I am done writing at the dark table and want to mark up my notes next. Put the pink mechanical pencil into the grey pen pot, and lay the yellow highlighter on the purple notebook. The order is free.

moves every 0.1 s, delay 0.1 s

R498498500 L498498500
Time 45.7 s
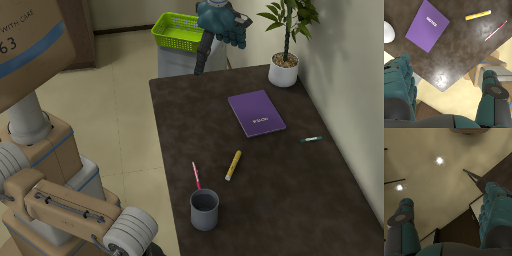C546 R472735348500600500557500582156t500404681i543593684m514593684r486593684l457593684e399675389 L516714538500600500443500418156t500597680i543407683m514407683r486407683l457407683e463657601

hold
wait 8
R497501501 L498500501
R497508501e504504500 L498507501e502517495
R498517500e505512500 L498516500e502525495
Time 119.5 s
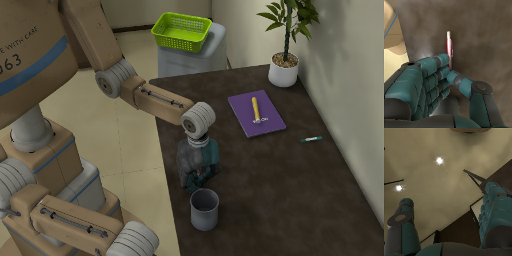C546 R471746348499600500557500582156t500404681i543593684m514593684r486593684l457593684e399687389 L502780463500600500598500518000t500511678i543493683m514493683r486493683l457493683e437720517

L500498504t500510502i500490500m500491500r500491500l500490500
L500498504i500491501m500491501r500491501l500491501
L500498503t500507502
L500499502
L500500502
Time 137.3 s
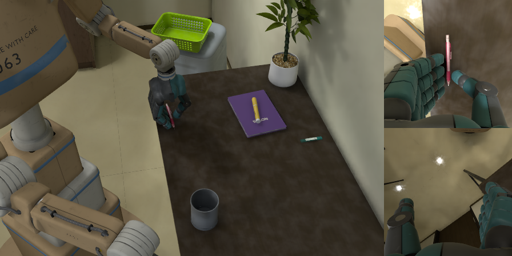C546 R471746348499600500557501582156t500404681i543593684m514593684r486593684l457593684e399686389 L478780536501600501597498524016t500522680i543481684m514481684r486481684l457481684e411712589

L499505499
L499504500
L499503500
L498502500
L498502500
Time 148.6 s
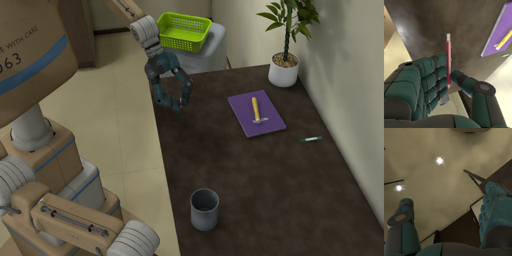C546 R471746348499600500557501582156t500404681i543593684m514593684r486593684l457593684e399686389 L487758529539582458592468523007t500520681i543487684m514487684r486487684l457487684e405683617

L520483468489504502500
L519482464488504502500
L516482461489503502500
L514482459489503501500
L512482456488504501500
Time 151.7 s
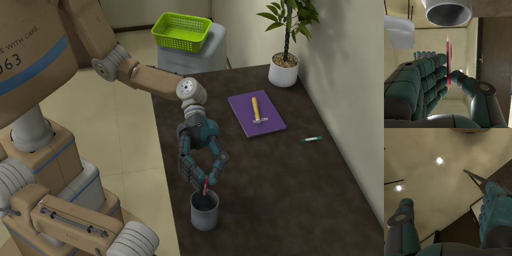C546 R471746348499600500557500582156t500404681i543593684m514593684r486593684l457593684e399687389 L505734430512526404599500513007t500520681i543487684m514487684r486487684l457487684e430725543

L500506500
L499509500
L499511500
L499513501
L499512501
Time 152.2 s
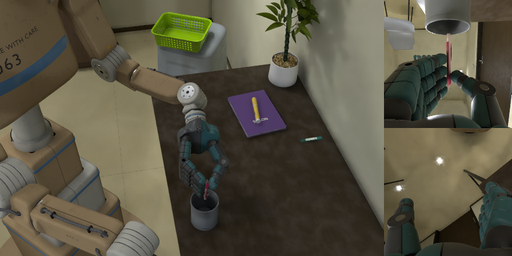C546 R471746348499600500557500582156t500404681i543593684m514593684r486593684l457593684e399687389 L506740430512526404599500513007t500520681i543487684m514487684r486487684l457487684e430725542

L498512501
L498512501
L499511501
L499507501
L499503500
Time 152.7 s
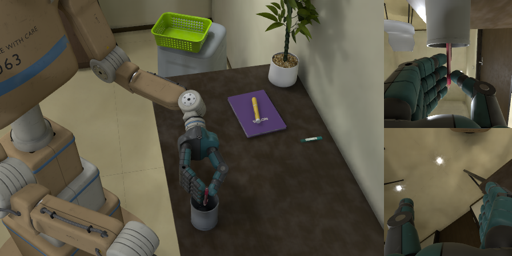C546 R471746348499600500557500582156t500404681i543593684m514593684r486593684l457593684e399687389 L505747430512526404599500513007t500520681i543487684m514487684r486487684l457487684e429725541

hold
hold
L499498501
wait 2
L499499500
L499501500
L499501500
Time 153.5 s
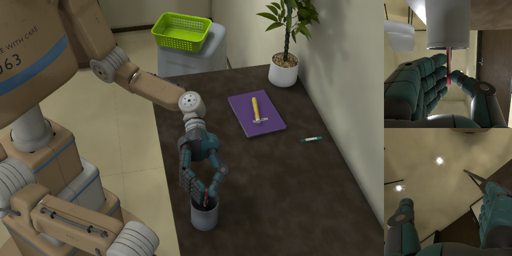C546 R471746348499600500557500582156t500404681i543593684m514593684r486593684l457593684e399687389 L505748430512526404599500513007t500520681i543487684m514487684r486487684l457487684e429725541

L499501500i500501500m500501500r500501500l500501500
Lt500499500i500501500m500501500r500501500
Lt500501500i500499500m500499500r500499500l500499500
Lt500502500i500499500m500499500r500499500l500499500
Lt500502500i500498500m500498500r500498500l500498500
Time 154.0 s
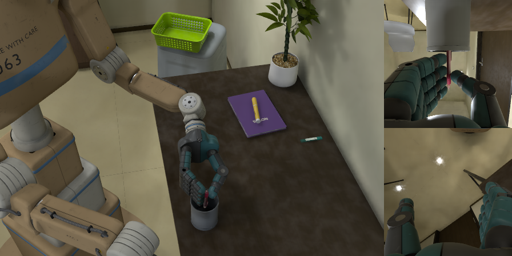C546 R471746348499600500557500582156t500404681i543593684m514593684r486593684l457593684e399687389 L505749430512526404599500513007t500520681i543487684m514487684r486487684l457487684e429725541

Lt500503500i500497500m500497500r500497500l500497500
Lt500504500i500495500m500495500r500495500l500495500
Lt500502499i500495499m500495499r500495499l500495499
hold
Lt500499499
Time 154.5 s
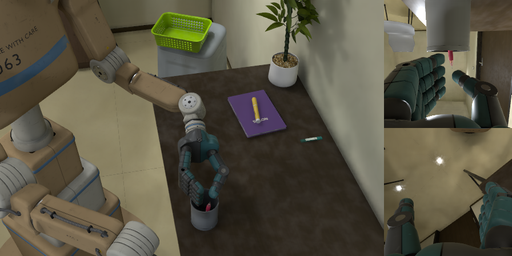C546 R471746348499600500557500582156t500404681i543593684m514593684r486593684l457593684e399687389 L505749430512526404599500513016t500523681i543482684m514482684r486482684l457482684e429725541

Lt500501500i500498500m500498500r500498500l500498500
Lt500507500i500493500m500493500r500493500l500493500
Lt500511500i500489500m500489500r500489500l500489500
Li500490500m500490500r500490500l500490500
hold
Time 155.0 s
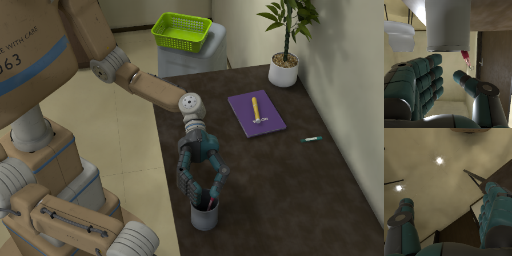C546 R471746348499600500557500582156t500404681i543593684m514593684r486593684l457593684e399687389 L505749430512526404599500513026t500527681i543475683m514475683r486475683l457475683e429725541

hold
hold
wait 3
L500497501t500505500i500495500m500495500r500495500l500495500
L500496501t500511500i500489500m500489500r500489500l500489500
L499494500t500516500i500484500m500484500r500484500l500484500
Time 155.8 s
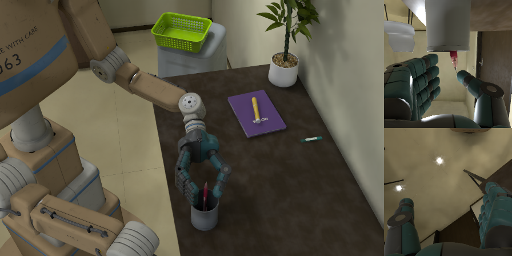C546 R471746348499600500557500582156t500404681i543593684m514593684r486593684l457593684e399687389 L505749430512526404599500513039t500534681i543469684m514469684r486469684l457469684e429725541

L499493500t500519500i500482500m500482500r500482500l500482500
L499491500t500521500i500481500m500481500r500481500l500481500
L499490501t500522500i500481500m500481500r500481500l500481500
L499488501t500522500i500481500m500481500r500481500l500481500
L499487501t500522500i500481500m500481500r500481500l500481500
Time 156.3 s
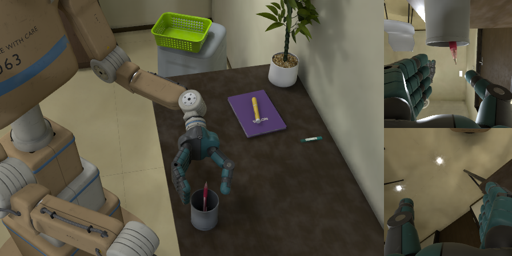C546 R471746348499600500557500582156t500404681i543593684m514593684r486593684l457593684e399687389 L506746430512526404599500513088t500557681i543443684m514443684r486443684l457443684e429725541

L499485501t500521500i500481500m500481500r500481500l500481500
L498484501t500520499
L498483501t500521499i500484500m500484500r500484500l500484500
L498483502t500517499i500491501m500491501r500491501l500491501
L498483503i500494501m500494501r500494501l500494501
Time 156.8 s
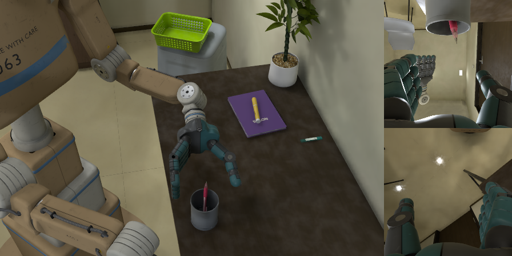C546 R471746348499600500557500582156t500404681i543593684m514593684r486593684l457593684e399687389 L505738430512526404599500513141t500585681i543418684m514418684r486418684l457418684e429725543

L498483504i500494499m500494499r500494499l500494499
L499484505
L498486506
L498486508
L498486509
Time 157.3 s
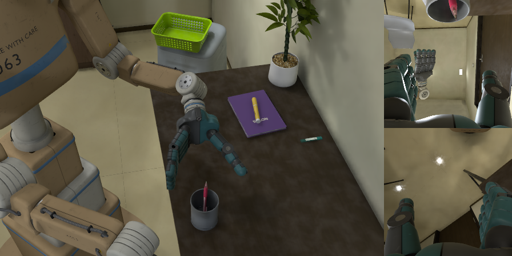C546 R471746348499600500557500582156t500404681i543593684m514593684r486593684l457593684e399687389 L505730432512527404599500513156t500596680i543408684m514408684r486408684l457408684e430724546

L498487510i500499500m500499500r500499500l500499500
L498488512
L498489513
L497490515
L496490517
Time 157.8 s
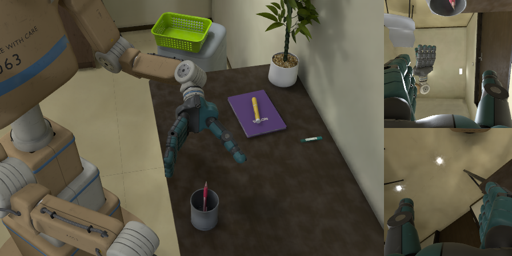C546 R471746348499600500557500582156t500404681i543593684m514593684r486593684l457593684e399687389 L505724438512527404599500513156t500596680i543407683m514407683r486407683l457407683e432723553

L496492520
L496492522
L496492523
L496494523
L496495523
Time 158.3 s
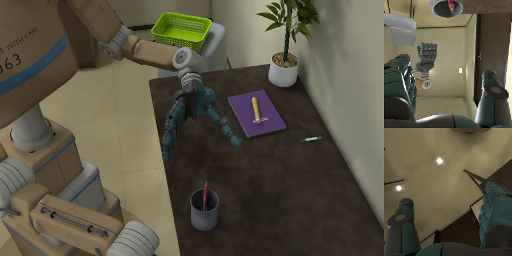C546 R471746348499600500557500582156t500404681i543593684m514593684r486593684l457593684e399687389 L503720450512527404599500513156t500596680i543407683m514407683r486407683l457407683e433720566

L496496522
L496496521
L496496519
L496496516
L496497513
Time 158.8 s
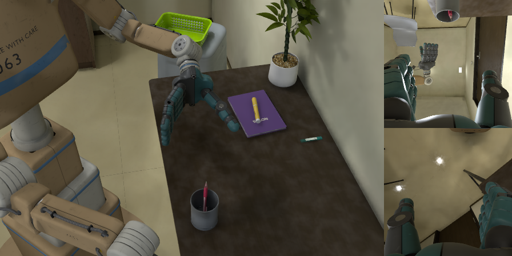C546 R471746348499600500557500582156t500404681i543593684m514593684r486593684l457593684e399687389 L502719462512526404599500513156t500596680i543407683m514407683r486407683l457407683e433713581

L497498511
L498498508
L498498504
L498498501
hold
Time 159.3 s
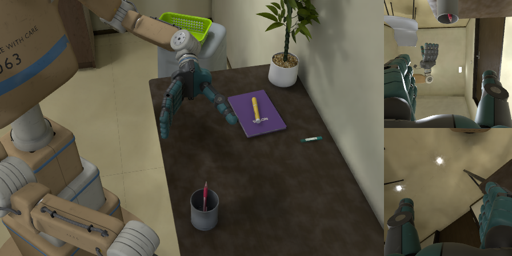C546 R471746348499600500557500582156t500404681i543593684m514593684r486593684l457593684e399687389 L501718467512526404599500513156t500596680i543407683m514407683r486407683l457407683e432709587

hold
hold
hold
L498498500
hold
